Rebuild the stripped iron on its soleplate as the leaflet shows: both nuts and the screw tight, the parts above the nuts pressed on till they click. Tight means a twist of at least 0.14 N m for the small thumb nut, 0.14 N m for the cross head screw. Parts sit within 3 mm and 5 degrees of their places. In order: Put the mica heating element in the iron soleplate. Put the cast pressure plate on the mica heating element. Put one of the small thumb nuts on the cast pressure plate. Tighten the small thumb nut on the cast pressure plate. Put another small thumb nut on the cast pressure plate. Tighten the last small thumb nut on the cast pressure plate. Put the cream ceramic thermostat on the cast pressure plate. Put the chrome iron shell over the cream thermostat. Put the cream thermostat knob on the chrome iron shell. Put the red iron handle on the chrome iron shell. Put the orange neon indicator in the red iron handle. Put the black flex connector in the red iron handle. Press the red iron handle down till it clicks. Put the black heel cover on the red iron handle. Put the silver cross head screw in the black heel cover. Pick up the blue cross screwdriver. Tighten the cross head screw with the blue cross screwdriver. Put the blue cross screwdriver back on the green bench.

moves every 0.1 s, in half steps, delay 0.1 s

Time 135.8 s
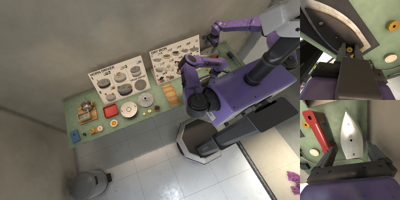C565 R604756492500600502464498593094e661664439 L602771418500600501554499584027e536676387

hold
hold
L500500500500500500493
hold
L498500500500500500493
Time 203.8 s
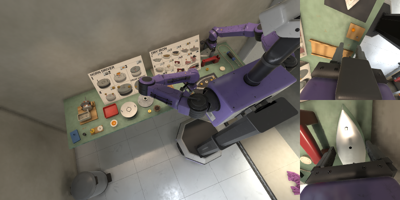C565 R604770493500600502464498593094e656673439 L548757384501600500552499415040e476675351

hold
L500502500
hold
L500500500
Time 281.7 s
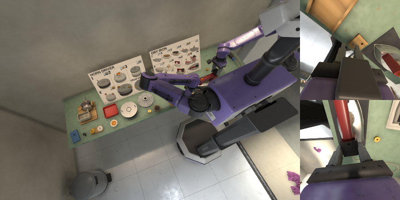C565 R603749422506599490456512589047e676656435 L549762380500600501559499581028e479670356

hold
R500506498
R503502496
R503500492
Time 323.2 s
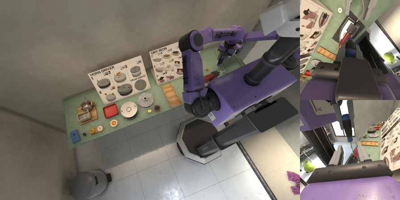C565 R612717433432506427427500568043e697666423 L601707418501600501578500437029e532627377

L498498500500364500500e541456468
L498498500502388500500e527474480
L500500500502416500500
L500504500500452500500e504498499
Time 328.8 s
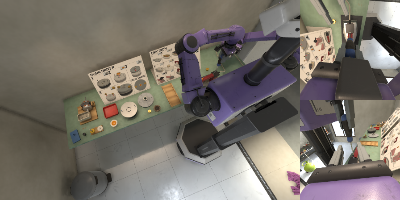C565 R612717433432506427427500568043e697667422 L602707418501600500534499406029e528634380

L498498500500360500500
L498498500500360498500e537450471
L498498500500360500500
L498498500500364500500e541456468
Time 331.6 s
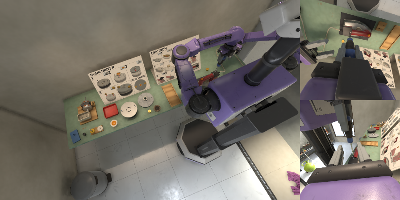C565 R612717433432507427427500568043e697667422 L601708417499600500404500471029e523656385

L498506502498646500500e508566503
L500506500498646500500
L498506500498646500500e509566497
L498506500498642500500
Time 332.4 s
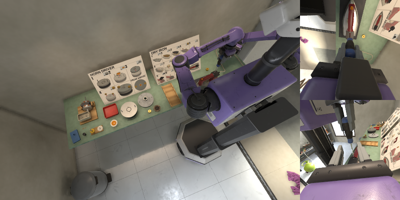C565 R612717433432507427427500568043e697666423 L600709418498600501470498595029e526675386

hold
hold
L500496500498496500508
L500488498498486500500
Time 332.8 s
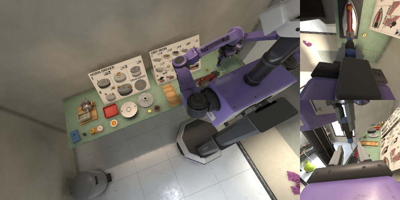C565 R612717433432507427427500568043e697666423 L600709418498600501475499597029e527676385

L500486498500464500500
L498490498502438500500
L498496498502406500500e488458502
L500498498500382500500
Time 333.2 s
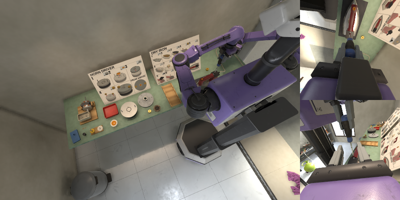C565 R612717433432506427427500568043e697666423 L600707417498600501451498587029e526672386

L502498500500366498500e492448501
L502498500500360500500
L500500500500360500500e494444497
L500498500500360500500
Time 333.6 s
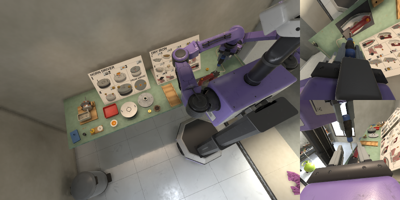C565 R612717433432506427427500568043e697666423 L600707417498600499403499524029e524663386

L500498500502360500500e499446494
L500498500502360500500
L500500500500360500500e503444490
L500500502500360500500
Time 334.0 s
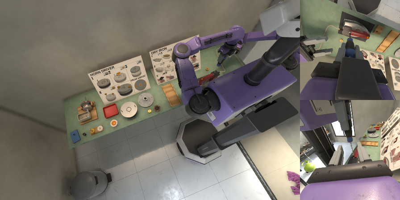C565 R612717433432506427427500568043e697666422 L601707417499600499419499442029e524652385

L500498502500360500500e510440485
L500498502500360500500
L500498500500360498500e515442482
L500498500500360500500
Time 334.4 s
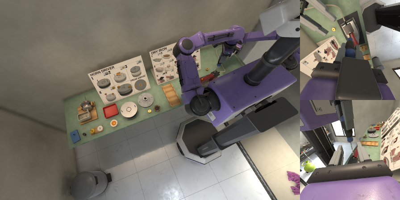C565 R612718433432506427427500568043e697666423 L602707417500600499481499402029e526641383

L498498500500360500500e524442477
L498500500500360500500
L498500500500360500500e530446474
L498498500500360500500
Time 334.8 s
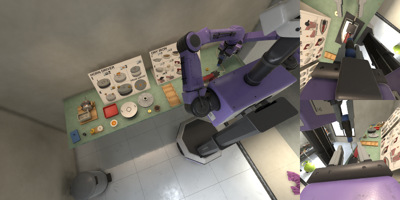C565 R612718433432506427427500568043e697666423 L602707418501600500571499429029e530630379

L498498500500360500500e539448470
L498498500502364500500
L500498500500388500500
L500498500500416500500e521480483
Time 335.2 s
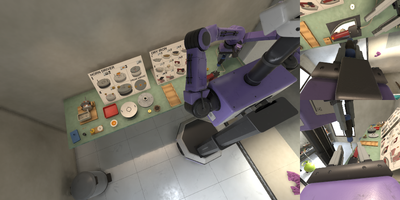C565 R612717433432506427427500568043e697666423 L601707418501600501600499507029e537621373

L500504500500452498500e500502500
L498510500
L496514499
L498512500500504500500
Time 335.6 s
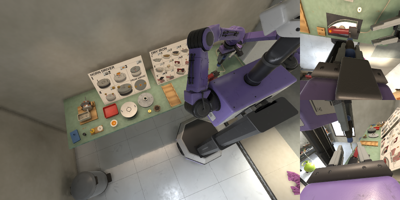C565 R612718433432507427427500568043e697666422 L601708419501600502594499535029e539619372

L500510498500522500500e490514513
L502506498500548502500e481524517
L500506500500586500500
L500506502498618500500
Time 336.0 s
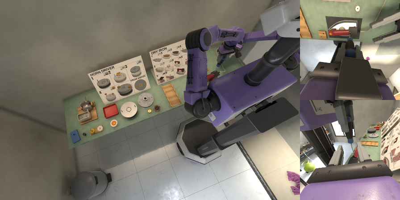C565 R612717433432507427427500568043e697666423 L601709418500600502598499518029e538620373

L500508502498638500500e456558534
L500508500500644500500e458564534
L500508498500644500500e463566531
L500506498500646500500e470562526
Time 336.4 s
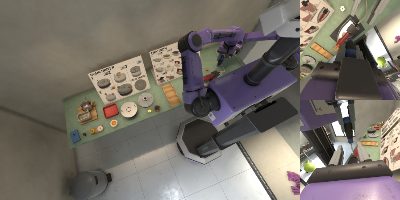C565 R612717433432507427427500568043e697666422 L601709418501600501581499441029e531629378

L500506498498646500500
L500506498498646500500
L500506498498646500500e483562520
L500506498500646500500
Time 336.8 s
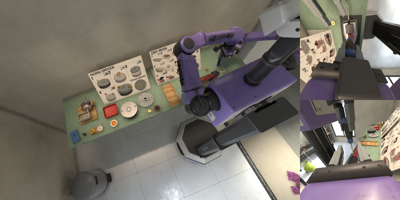C565 R612717433432507427427500568043e697666422 L602709417501600499506499400029e526639382

L500506498500646500500e487568516
L498506498500646500500
L498506498498646500500e490568511
L498506500498646500500e495568509
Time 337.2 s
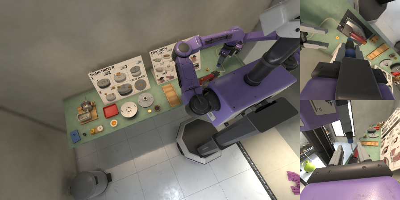C565 R612717433432507427427500568043e697667422 L601709417500600499426499433029e524649384

L498506500498646502500e501570508
L498506500500646500500
L498506500500646500500e504566503
L498506500500646500500
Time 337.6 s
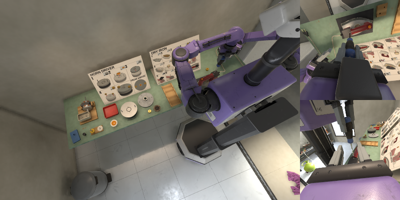C565 R612717433432507427427500568043e697666422 L600709417499600499401499515029e524660386

L498506502500646500500e510568500
L498506502500642500500
L498506502498618500500e511560496
L500506502500588500500
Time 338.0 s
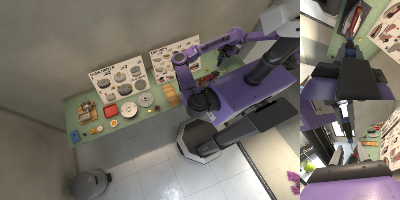C565 R612717433432507427427500568043e697666423 L600709417498600501447498585029e525671386

L500506500500550500500
L500506500
hold
hold
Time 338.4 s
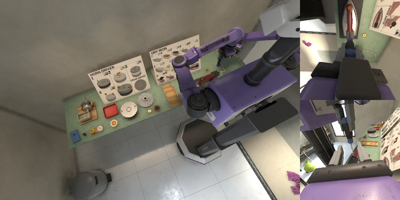C565 R612717433432507427427500568043e697666423 L600709417498600502475498597029e526676386

L500496500498496500500
L500486500498486500500
L500486500500464500500
L500490500500438500500e495466503
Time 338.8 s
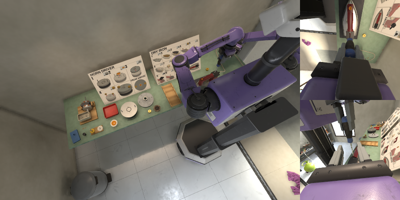C565 R612718434432506427427500568043e697666423 L600708418499600501470499595029e526675386

L500496498502406500500e493458503
L500498498500382500500
L500498498500366500500e494446501
L500498500500362500500
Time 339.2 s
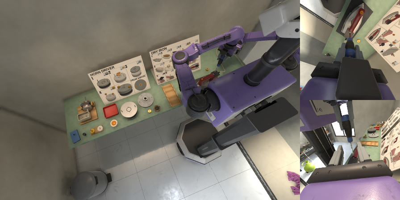C565 R612718433432507427427500568043e697667422 L600707417498600500429498570029e525667386

L500498500500360500500e496446497
L500500500500360500500
L500498500500360500500e497440491
L500500502502360500500
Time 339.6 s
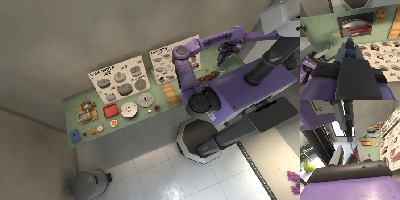C565 R612717433432506427427500568043e697666423 L601707417499600498402498481029e524657386

L502498502500360500500e506440489
L502498500500360500500
L500498500500360500500e510442485
L500498500500360500500
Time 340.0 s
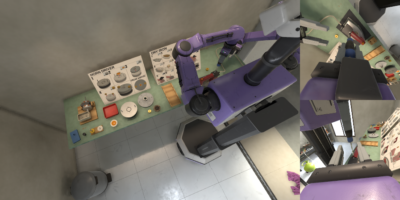C565 R612717433432506427427500568043e697666422 L601707417500600498451498413029e525646384

L500498502500360500500e515444482
L500498502500360500500
L500500500500360500500e524444477
L498500500500360500500
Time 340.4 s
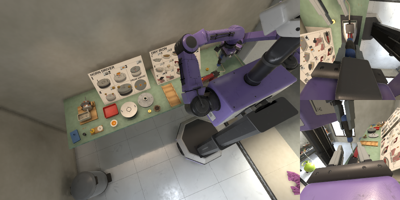C565 R612717433432506427427500568043e697666423 L602707418501600499534499406029e528635381

L498498500500360500500e531446472
L498498500500360500500
L498498500502360500500e541448468
L498498500502364500500
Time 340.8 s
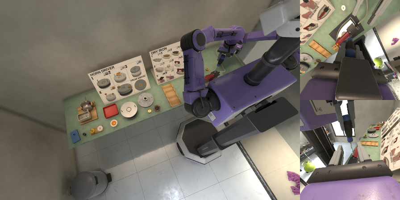C565 R612717433432506427427500568043e697666423 L601707418502600500590499455029e533625376

L498498500500388500500e532466475
L498500500500416500500e514486488
L498504500500452500500
L498508502
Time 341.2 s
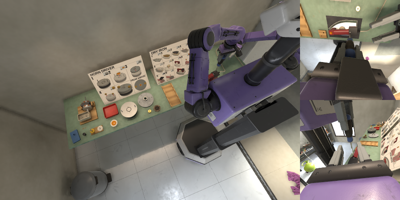C565 R612717433432506427427500568043e697666423 L601707418501600501597499526029e540618371

L500512500
L500514500500504500500
L500510498500522500500
L500506498500546500500e479520515
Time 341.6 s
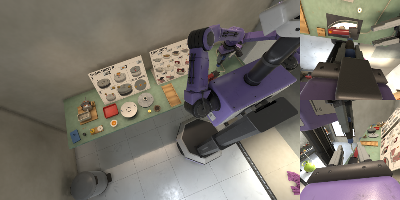C565 R612717433432507427427500568043e697666422 L601709419500600502594499534029e540619372

L500506498500580500500
L500506500498608500500
L500506500498626500500e456554534
L500506500498632500500
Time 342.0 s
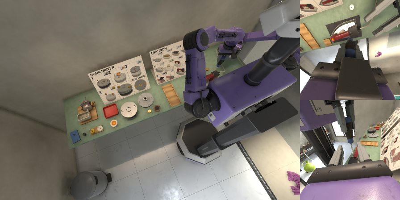C565 R612717433432507427427500568043e697666422 L601709418501600502600499494029e536623374

L500506498498632500500
L500506498498632500500e467562527
L500506498498632500500
L500506498498628500500
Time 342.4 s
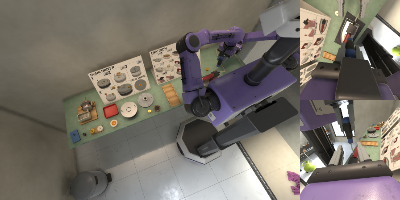C565 R612717433432507427427500568043e697666422 L602709418501600500558499418029e529632379

L500506500498608500500
L500506498500584500500
L500506498500552500500
L500504498500526500508
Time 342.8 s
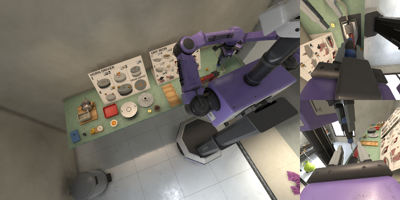C565 R612717433432507427427500568043e697667422 L601709418501600499505499400031e526639382

hold
hold
hold
hold
R500500500500500500508 L500502498500494500500
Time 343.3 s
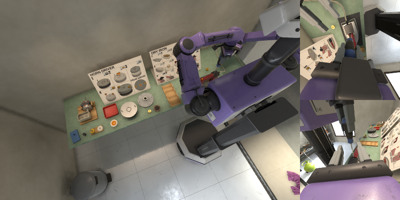C565 R612717433432507427427500568043e697667422 L601709417501600499495499400031e526640382

L500500498500486500500
L500496500
L500488500498492500500
L500472502
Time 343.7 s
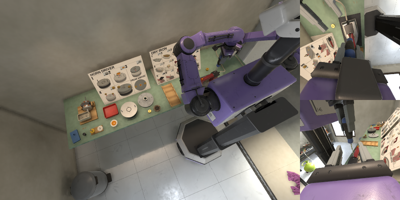C565 R612718433432506427427500568051e697667422 L602709417501600499501499400031e526639382

L500458502500492500500e499482494
L500456502500460500500e504466486
L498464502500420500500e511452481
L498480500500392500500e520444475
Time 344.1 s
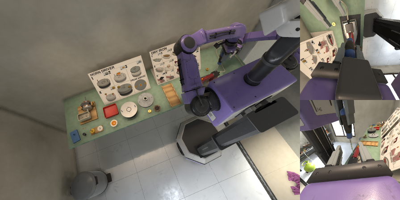C565 R612717433432506427427500568051e697666422 L602703418501600499515499401031e526636381

L500490500500382500500e524444473
L500498498500382500500e528448474
R498496498 L500498500500382500500
R489482490 L498498500500382500500e535454471
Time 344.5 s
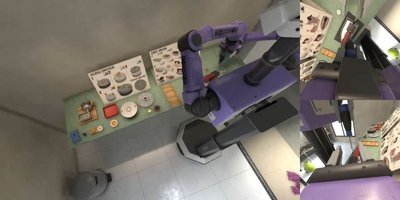C565 R612717433432506427427500568051e697666422 L602701418501600500577499436031e530626376

R479464479500498498500 L498498500500380500500
R471452467 L500498500500380500500e539462470
R464454460 L500498500500380500500e532470477
R462466458 L500500500500382500500e518486489
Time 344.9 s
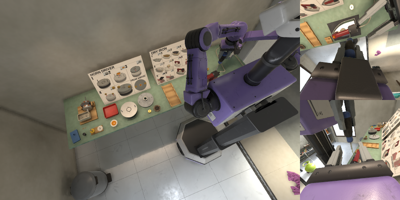C565 R609712429433507426426500567051e699665421 L601701419501600501600499504031e537618371

R460480457 L498500500500388500500e511492494
R460494457 L498500500500422500500
R462500460
R471502467 L500500498500490500500
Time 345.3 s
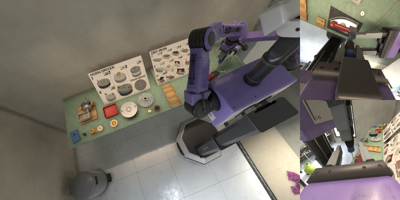C565 R602708422433507426426500567051e700664420 L601701419500600501580499560031e540616369

R480502475
R488502486
hold
hold
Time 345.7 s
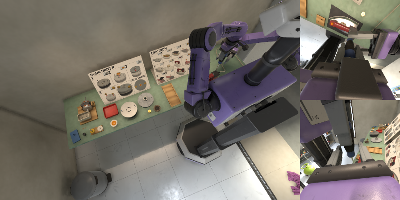C565 R598709418433507426426500567051e699665420 L601701419500600501579499562031e540615369

L500498500
hold
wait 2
R500500500500500500460
R500500500500500500460
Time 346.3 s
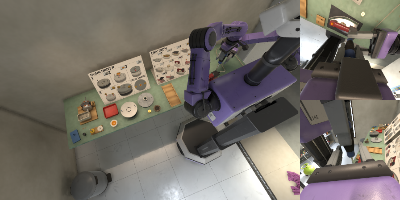C565 R598709418433507426426500567051e699665421 L601701419500600501579499561031e540615369

R500500500500500500460
R500498500500500500490
R500498500500500500490
R498498500500500500490
R498500500
hold
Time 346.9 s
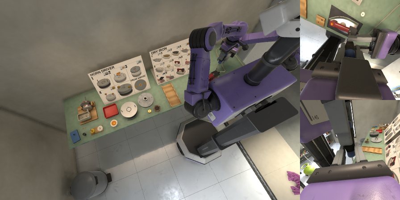C565 R598709418433507426426500567030e699665420 L601701419500600501579499562031e541615369

hold
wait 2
L500500498500500500520
hold
hold
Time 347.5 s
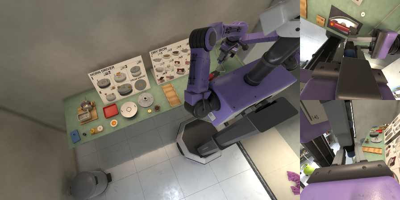C565 R598709418433507426426500567030e699665421 L601701419500600501579499562036e541615369

hold
L500484500
L500460502
L490432498
L477414490e468472473
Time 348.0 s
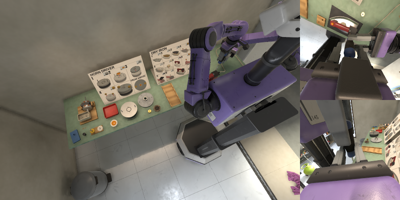C565 R598709418433507426426500567030e699665421 L601699419500600501579499562051e540614368

L448422480
L418450467
R505502509505502495500 L391482457
R516506525512506488500 L383504448e399480446
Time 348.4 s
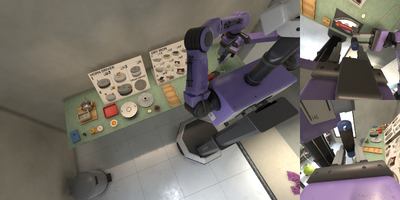C565 R598709418433507426426500567030e699664421 L593685416500600502579499561051e532609361

R531510547524510477500 L385518442e399490446
R546514568533512469500 L393530435e403496445
R556518581538514461500 L398538430e412500440
R561522588539516459500 L400544428e417504437
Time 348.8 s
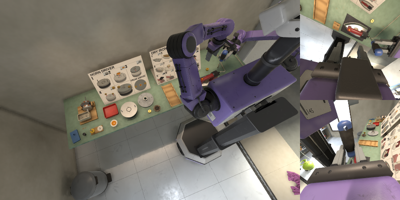C565 R603710425431524431430500571030e703663416 L573687406501600502579498562051e515606351

R566528587535522457500 L402546428e419512435
R568530587533528457500 L401544430e421518433
R572534586529534458500 L407540435
R574538582529534458500 L418536443
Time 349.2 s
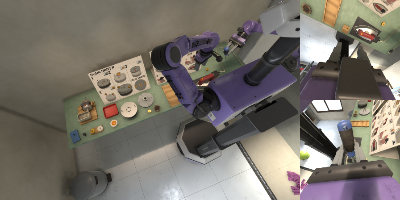C565 R613714439433551446437500578030e708663410 L558694395501600502579498561051e500607340

R573540576524538459500 L438528454
R567540567518542460500 L458520467
R558540557512546463500 L475512480
R551542548507548467500
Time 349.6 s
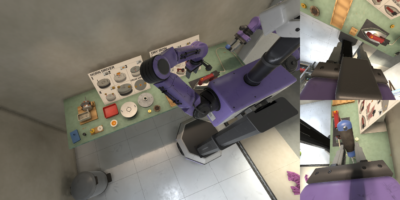C565 R627722455441576473459500591030e712666404 L544700385501600502579498562051e491611329

R548544544505550466500
R546544542505552468500
R547544540505552468500
R545544539505552468500
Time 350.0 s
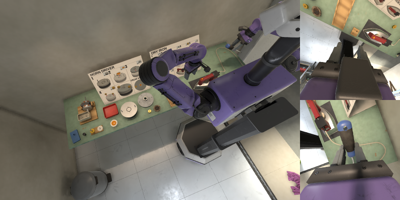C565 R636730464453588493489502599030e714668401 L543701384500600501579499562051e490611328

R545546535501554470500
R543546533498554471500
R544548529494556475500
R542548527491556478500
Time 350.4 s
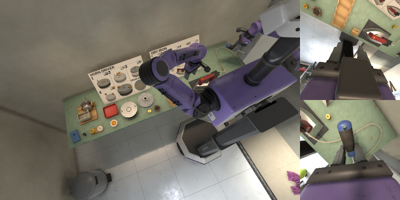C565 R645738470469595506522500598030e714668401 L543701384500600501579499562051e490611328

R541548524489556480500
R537548522489556482500
R535550520489556482500
R536550518489556482500
